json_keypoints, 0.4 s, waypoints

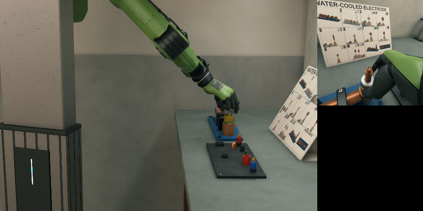R 327 -560 113, 41 -17 -90, -35 -94 1, 27, tips 15 18 124, 15 76 126, 7 43 74, -10 40 66. Base. Camera -1621 -940 560, 92 32 -22, 32 -95 1
{"arm": {"points": [277.3, -539.5, 220.8, 335.1, -537.8, 113.1, 318.7, -581.4, 113.7], "thumb": [14.6, 17.7, 124.3], "index": [15.1, 75.6, 125.6], "middle": [6.7, 43.1, 73.8], "ring": [-9.9, 40.3, 65.9]}, "base": [0.0, 0.0, 0.000]}

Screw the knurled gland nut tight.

{"arm": {"points": [286.1, -582.1, 222.2, 322.0, -544.6, 112.4, 337.5, -577.8, 112.3], "thumb": [15.1, 24.1, 123.8], "index": [15.6, 68.0, 125.1], "middle": [5.7, 43.1, 73.8], "ring": [-9.9, 40.3, 66.8]}, "base": [0.0, -0.1, 0.001]}
